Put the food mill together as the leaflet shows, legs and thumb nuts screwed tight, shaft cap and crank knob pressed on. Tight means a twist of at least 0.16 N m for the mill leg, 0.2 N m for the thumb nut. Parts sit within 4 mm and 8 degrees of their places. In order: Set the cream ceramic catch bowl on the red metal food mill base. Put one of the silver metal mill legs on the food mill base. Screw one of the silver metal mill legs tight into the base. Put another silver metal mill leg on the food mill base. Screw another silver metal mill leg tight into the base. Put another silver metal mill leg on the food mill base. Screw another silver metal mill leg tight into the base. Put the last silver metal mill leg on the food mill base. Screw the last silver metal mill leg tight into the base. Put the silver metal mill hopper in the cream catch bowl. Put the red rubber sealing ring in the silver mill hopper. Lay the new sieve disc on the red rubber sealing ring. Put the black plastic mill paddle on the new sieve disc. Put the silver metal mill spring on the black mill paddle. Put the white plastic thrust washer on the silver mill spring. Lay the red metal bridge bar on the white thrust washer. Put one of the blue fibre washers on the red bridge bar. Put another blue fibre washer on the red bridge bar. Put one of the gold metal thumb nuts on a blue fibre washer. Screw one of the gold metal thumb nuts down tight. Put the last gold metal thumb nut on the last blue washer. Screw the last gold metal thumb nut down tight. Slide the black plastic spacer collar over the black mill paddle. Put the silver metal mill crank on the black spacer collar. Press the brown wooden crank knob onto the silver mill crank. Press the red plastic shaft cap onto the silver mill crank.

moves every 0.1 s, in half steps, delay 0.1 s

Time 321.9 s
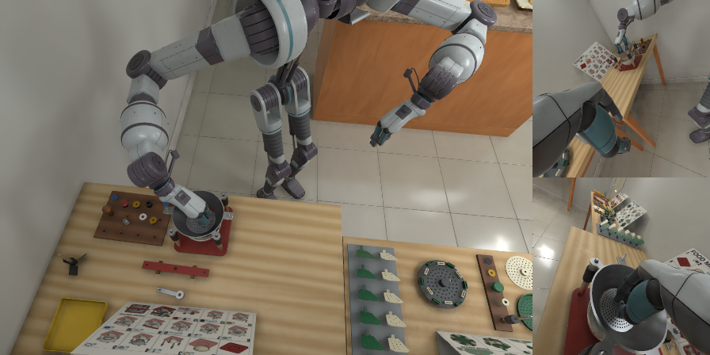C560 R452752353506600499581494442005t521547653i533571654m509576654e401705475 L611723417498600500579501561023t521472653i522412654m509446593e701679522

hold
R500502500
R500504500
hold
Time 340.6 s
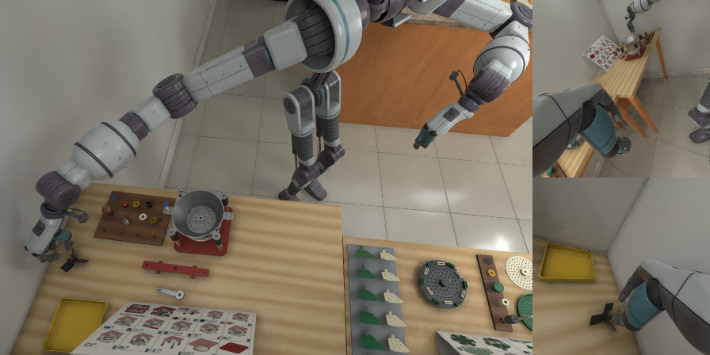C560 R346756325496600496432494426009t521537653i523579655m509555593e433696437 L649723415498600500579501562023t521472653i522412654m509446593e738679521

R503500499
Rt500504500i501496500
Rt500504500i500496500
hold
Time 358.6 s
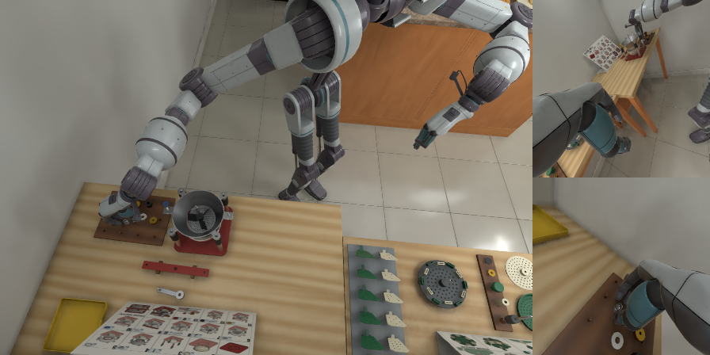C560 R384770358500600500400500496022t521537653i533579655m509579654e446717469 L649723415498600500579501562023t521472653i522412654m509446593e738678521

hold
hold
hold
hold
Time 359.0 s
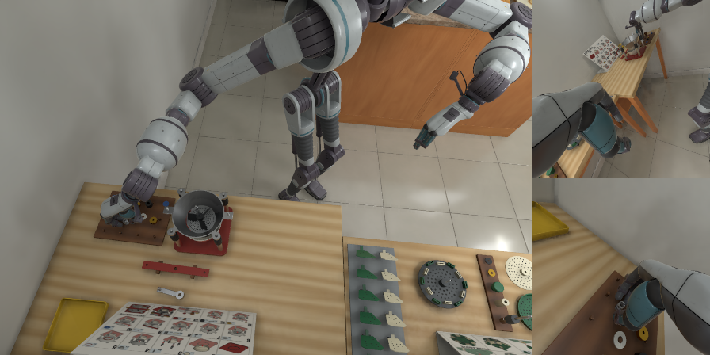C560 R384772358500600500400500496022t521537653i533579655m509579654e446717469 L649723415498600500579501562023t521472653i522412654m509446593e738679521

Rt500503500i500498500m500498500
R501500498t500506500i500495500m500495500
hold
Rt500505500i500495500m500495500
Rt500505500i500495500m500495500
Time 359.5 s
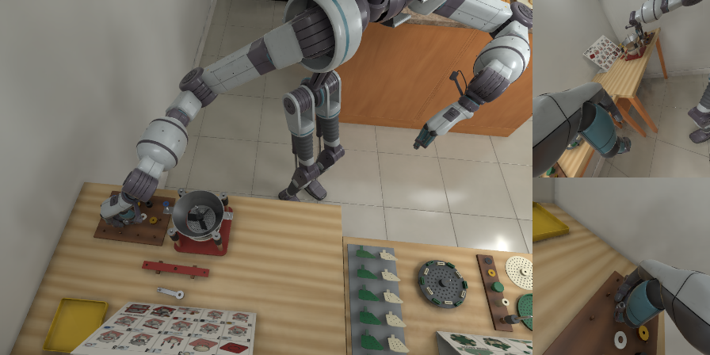C560 R384772357500600500400500496011t522543654i533574655m509574654e446717469 L649723415498600500579501562023t521472653i522412654m509446593e738679521

Rt500505500i500495500m500495500
Rt500505500i500495500m500495500
Rt500503499i500499499m500499499
Rt500506498i499498499m500498499
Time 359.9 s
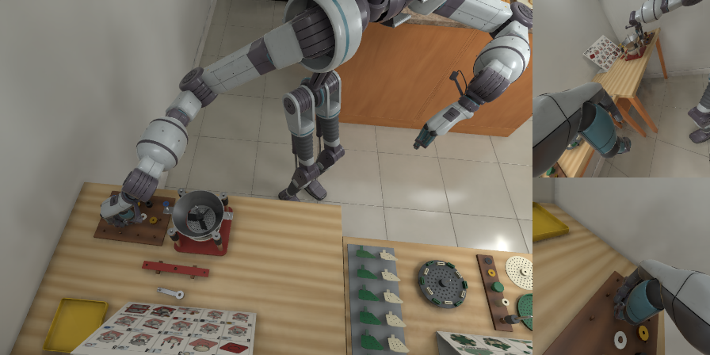C560 R384772357500600500400500496005t522545654i534571655m509571655e446717469 L649723415498600500579501562023t521472653i522412654m509446593e738679521

Rt500508497i499497499m500497498
Ri499497499
Rt500508498i499495499m500495498
hold
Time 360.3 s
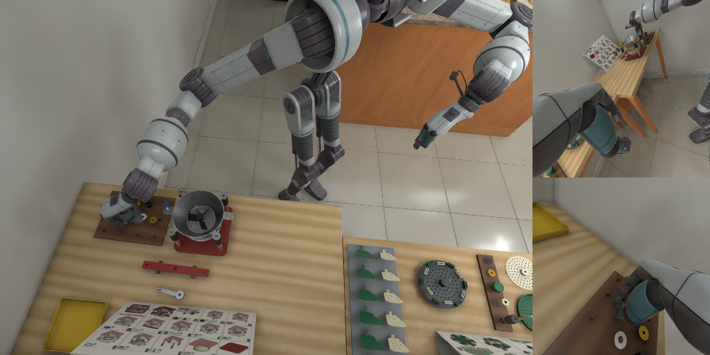C560 R384772357500600500400500496004t522546653i533571655m509571655e446717469 L649723415498600500579501562023t521472653i522412654m509446593e738679521

hold
R500490500
R500474500
R503452499
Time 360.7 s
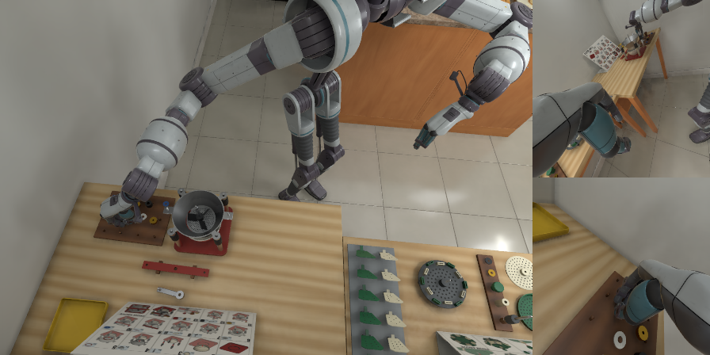C560 R384770357500600500400500496004t522546654i533571655m509571655e446717469 L649723415498600500579501562023t521472653i522412654m509446593e738679521

R510436497
R531422493500490500500
R554416489503482499500e484474513
R572416487503476499500e483470517
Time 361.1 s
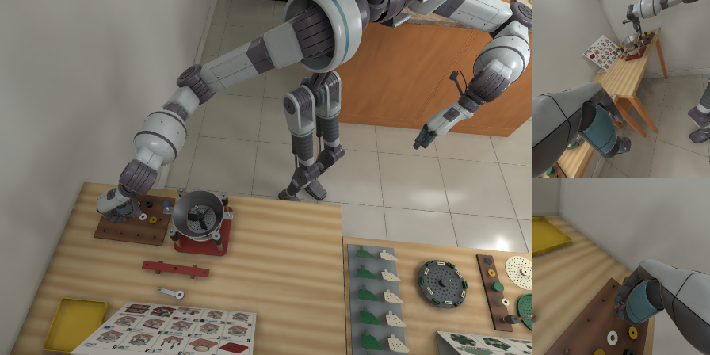C560 R389755356500600500400500491004t522546654i533571655m509571655e443713471 L649723415498600500579501562023t521472653i522412654m509446593e738679521

R577416485501476498500e485474511
R577420489501476498500e485474516
R578418494501476498500
R580420499503474499500
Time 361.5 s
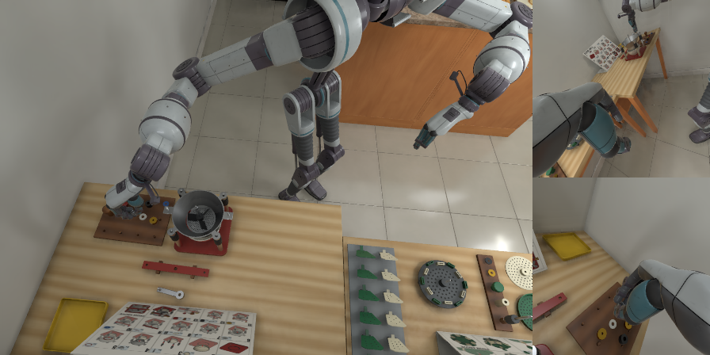C560 R404738354499600500403499475004t522546654i533571655m509571655e441708473 L649724415498600500579501562023t521472653i522412654m509446593e738679521

R580420503501474498500
R584426509501474498500
R589434513501476498500e492482514
R599448510503476499500
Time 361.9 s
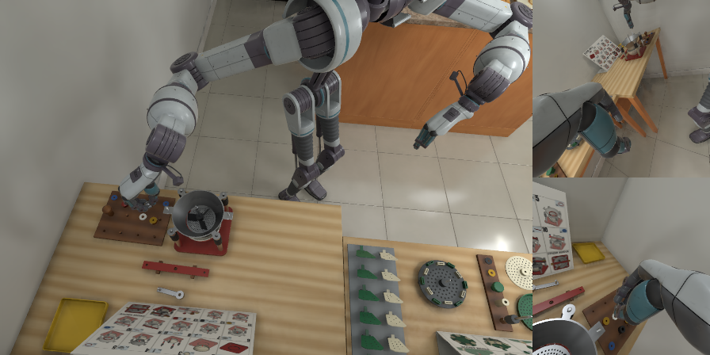C560 R421723355499600499409499458004t522546654i533571655m509571655e439704476 L649723415498600500579501562023t521472653i522412654m509446593e738679521

R604460504503476499500
R607472496501476498500
R604480491501476498500e495496481
R591486488501480496500
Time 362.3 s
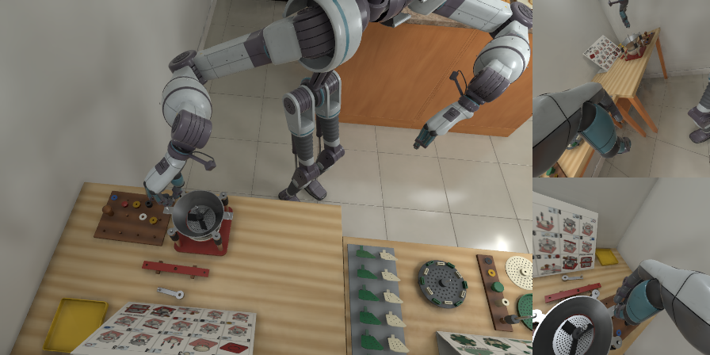C560 R441716355499600499417499444004t522546654i533571655m509571655e438703475 L649723415498600500579501562023t521472653i522412654m509446593e738679521

R573490488501484496500
R551494490501488498500
R533498493
R514498497501496498500
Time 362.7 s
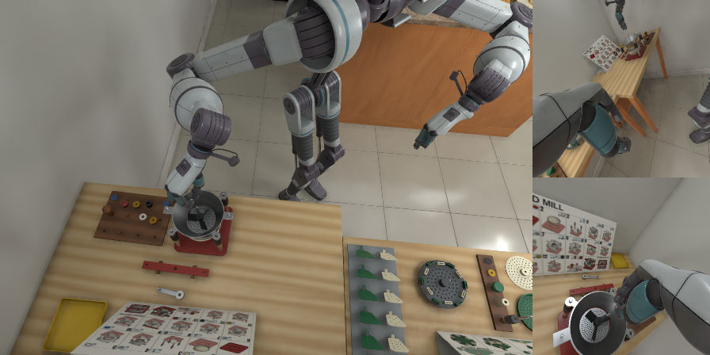C560 R453715353499600500422499437004t522546654i533571655m509571655e437703470 L649723415498600500579501562023t521472653i522412654m509446593e738679521

hold
hold
hold
R501518503
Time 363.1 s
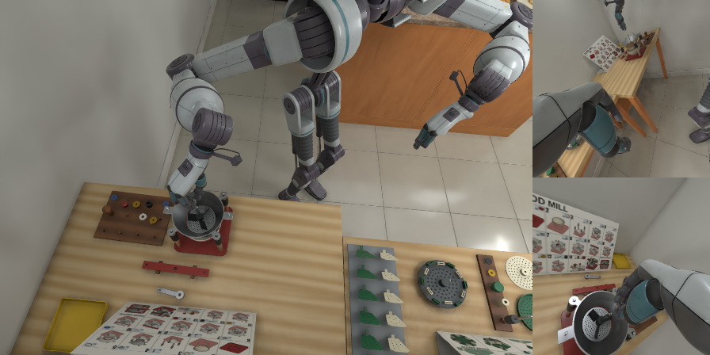C560 R453714353500600500423500436004t522546654i533571655m509571655e437703470 L649723415498600500579501562023t521472653i522412654m509446593e738679521

R501534503
R501536503
R499524502
R500512500
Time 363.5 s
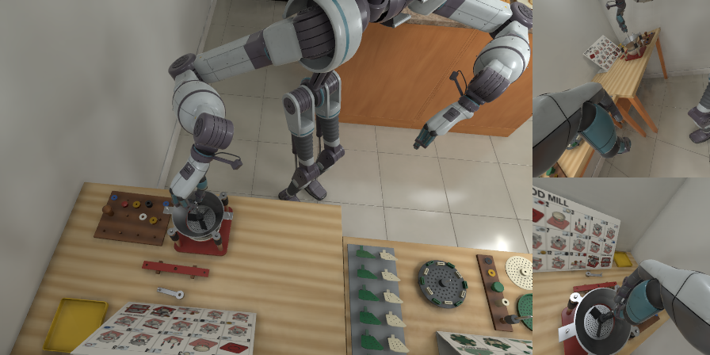C560 R453720353500600500423500436004t522546654i533571655m509571655e439705473 L649723415498600500579501562023t521472653i522412654m509446593e738679521

hold
hold
R500500500
Re496490500
hold
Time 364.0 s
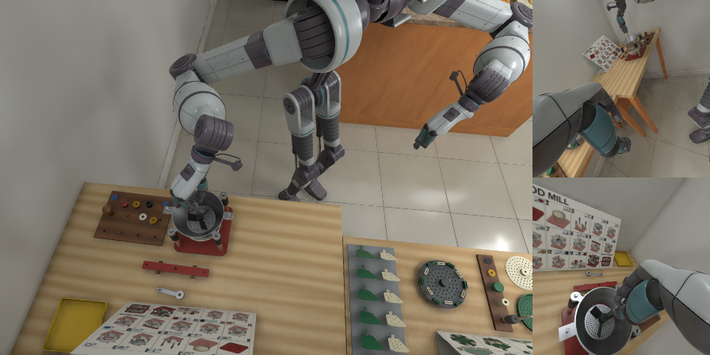C560 R454721353500600500423500436004t522546654i533571655m509571655e439705473 L649723415498600500579501562023t521472653i522412654m509446593e738679521

hold
hold
R500502500
R502506501
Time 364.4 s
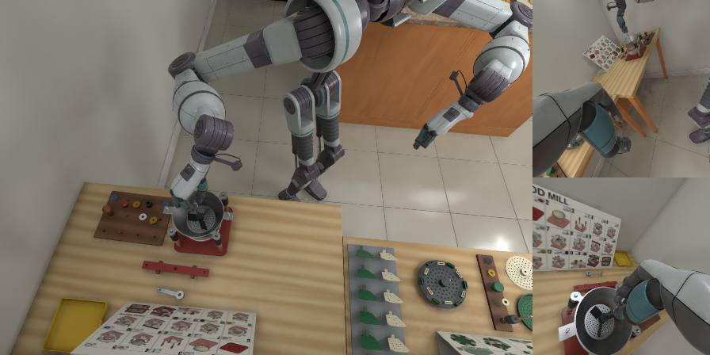C560 R454721353500600500423500436004t522546654i533571655m509571655e438704473 L649723415498600500579501562023t521472653i522412654m509446593e738679521

R501510503
R499510502
R500510500
R500512500
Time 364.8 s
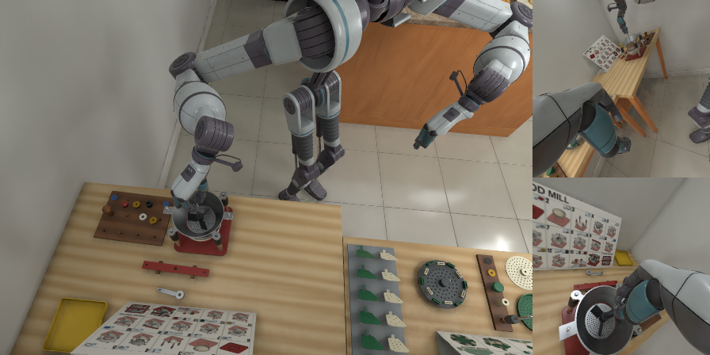C560 R454723353500600500423500436004t522546654i533571655m509571655e439705474 L649723415498600500579501562023t521472653i522412654m509446593e738679521

R500512500
R500512500t501508497m500496498
R500510500
R500510500
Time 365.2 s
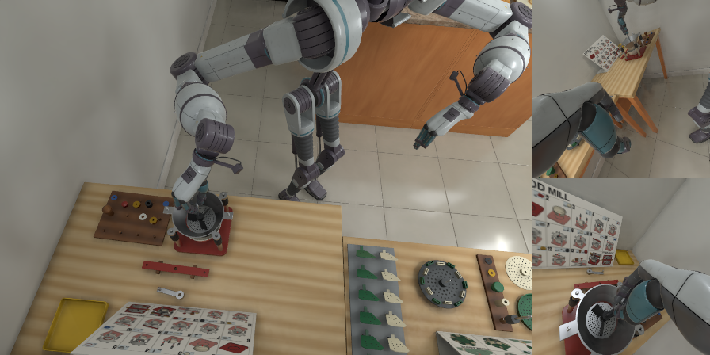C560 R454725353500600500423500436004t522546653i533571655m509570655e440706475 L649723415498600500579501562023t521472653i522412654m509446593e738679521

R500510500
R500512500
R500512500
R500510500
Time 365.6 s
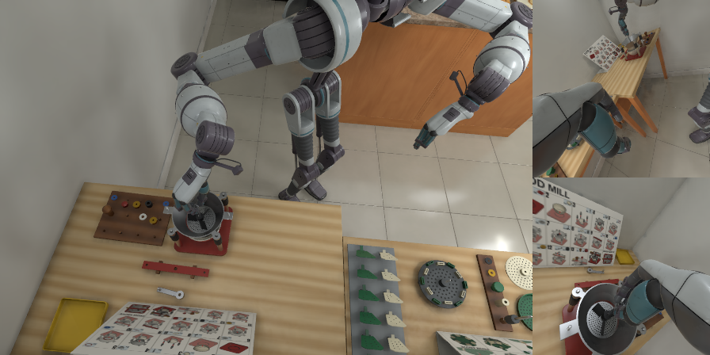C560 R454728353500600500423500436004t522546653i533571655m509570654e440706476 L649723415498600500579501562023t521472653i522412654m509446593e738679521

R500506500
hold
hold
R498522499
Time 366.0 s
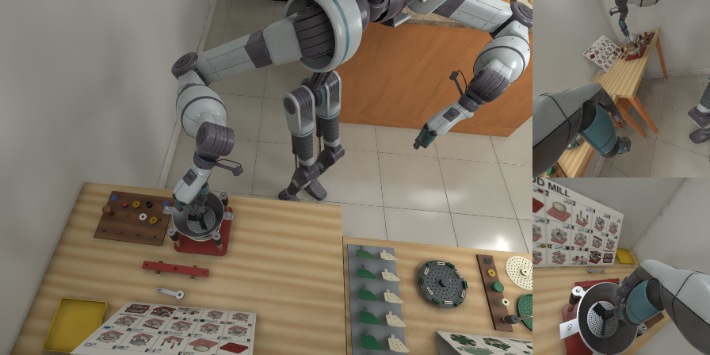C560 R454728353500600500423500436004t522546653i533571655m509570654e440707476 L649723415498600500579501562023t521472653i522412654m509446593e738679521

R498542499
R498556499
R500550500e509508514
R500538500
